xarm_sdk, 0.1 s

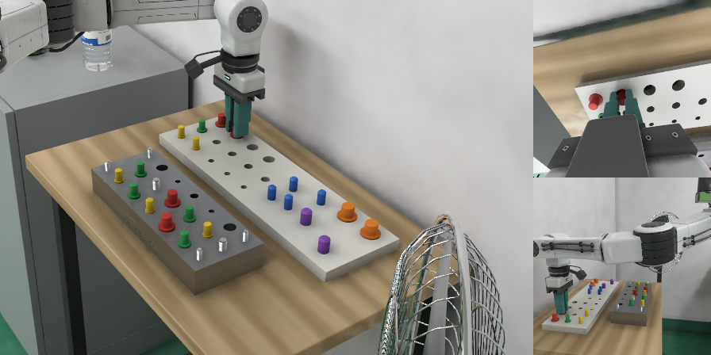R 882 181 838, 0 0 -100, 0 -100 0, 15. Base. Camera 120 -882 1560, 52 66 -54, 80 -59 5
arm.set_servo_cartesian([882.3, 180.8, 838.5, -180.0, 0.0, 0.0])
arm.set_gripper_position(133)
base.move(0.0, 0.0, 0.0)

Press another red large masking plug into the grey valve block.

arm.set_servo_cartesian([882.5, 180.9, 851.2, -180.1, 0.1, 0.0])
arm.set_gripper_position(0)
